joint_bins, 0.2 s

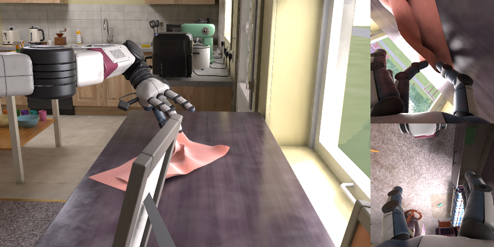R joints 143 -6 53 80 -27 -72 -33, 455 73 1229, 0 0 -100, 0 100 0, 126, tips 0 -75 145, 23 74 147, 0 74 147, -23 74 147. L joints 94 115 -92 53 133 -105 -135, -332 765 1093, 41 58 -71, -73 -25 -63, 15, tips 0 17 145, 23 -92 137, 0 -16 146, -23 -93 137. Torso joints 291. Camera 606 828 1382, -96 -4 -28, -4 100 1

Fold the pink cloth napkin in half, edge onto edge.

128 128 128 128 128 128 128 255 128 128 128 128 128 128 128 128 128 128 128 128 128 128 128 128 128 128 128 77 128 128 128 128 125 125 128 127 128 128 124 125 128
